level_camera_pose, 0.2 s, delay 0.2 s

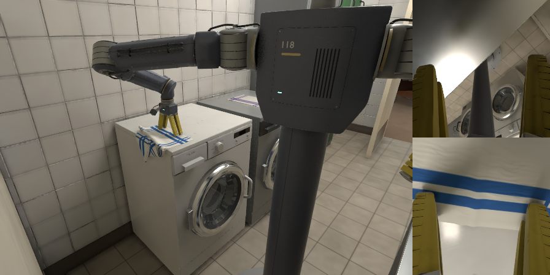R -194 467 1157, 1 100 1, -69 0 72, 110. L 287 148 204, 0 100 0, -100 0 -5, 110. Camera 1319, 0 40 92, 100 1 0
R452617539501600501431500572110 L572537301500600500400500495110

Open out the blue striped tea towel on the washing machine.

R440618528500600500430500571110
